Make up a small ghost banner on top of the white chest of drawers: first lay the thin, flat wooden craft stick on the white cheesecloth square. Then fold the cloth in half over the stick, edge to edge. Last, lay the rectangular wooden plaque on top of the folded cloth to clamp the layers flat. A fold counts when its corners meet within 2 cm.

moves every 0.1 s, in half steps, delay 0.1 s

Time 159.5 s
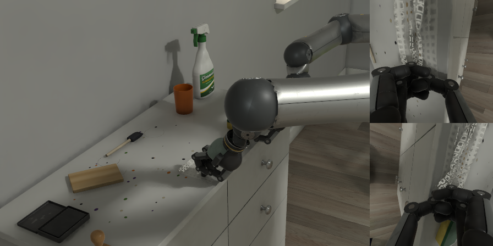C526 R539688591448585509418447522000t500523606i523511608m500517647r477511608e617619645 L504688548459584535564553445000t500477606i523489608m500483647r477489608e522592456

Rt500501500 Lt500500499
Rt500501501 Lt500500501
Rt500501501
Rt500500499
Rt500500499 Lt500500499
Rt500500501
Lt500499500
Lt500499501
Rt500501499
Lt500500499
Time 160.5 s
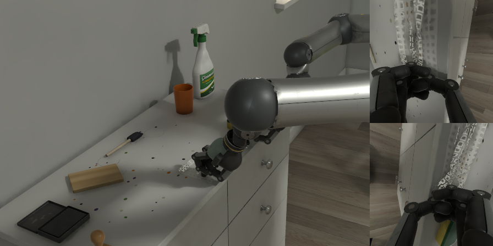C526 R539688591448585509418447522000t500523606i523511608m500517647r477511608e617619645 L504688548459584535564553445000t500478606i523489608m500483647r477489608e522592456

Rt500501500 Lt500500499
Rt500501501 Lt500499500
Lt500499502
Rt500500499 Lt500499501
Rt500500499 Lt500500499
Rt500500501 Lt500500499
Lt500500501
R503496500 L503496500
R503494500t500500499 L503494500
R503488500 L503488500t500500499
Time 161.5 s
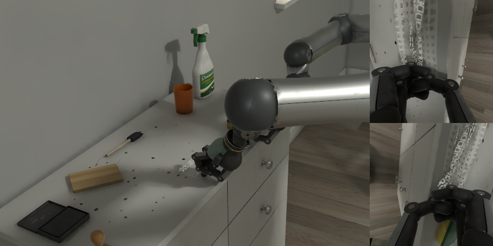C526 R539688591448585509418447522000t500522607i523511608m500517647r477511608e617619645 L504688548459585534564553445000t500478606i523489608m500483647r477489608e522592456

R502482501t500501500e494480498 L502482501
R499476504t500501501e493464502 L497478500t500499500
R494474510e496464502 L492474501t500499501
R490472515t500500499e500472503 L486470504
R486472520t500500499e503484503 L483470504t500500499
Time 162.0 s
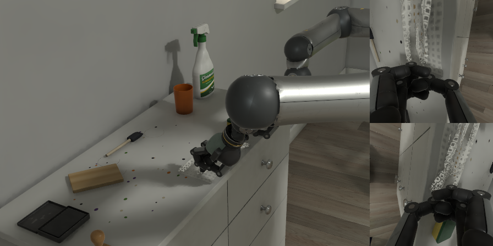C526 R538683592448585509418447522000t500522607i523511608m500517647r477511608e616613646 L503683548459584535564554445000t500478606i523489608m500483647r477489608e523590455

R487476518t500501500e503486503 L483476504t500500499
R491482514t500501501e503494503 L487482502t500499500
R498490506e502496501 L494490500t500499501
Rt500500499 L500494500
Rt500500499 Lt500500499
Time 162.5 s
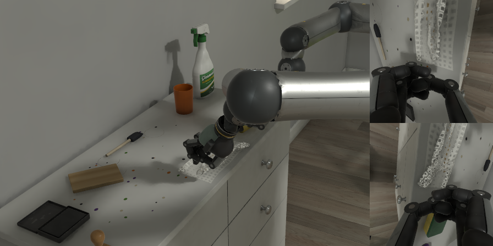C526 R535678596448585509418447522000t500523606i523511608m500517647r477511608e617609647 L498678549459585535564553445000t500478606i523489608m500483647r477489608e523587455

Rt500501500 Lt500500499
Rt500501502 Lt500500501
Rt500501501
Rt500500499 L500502497
Rt500500499 L495508493t500499499
L486516488
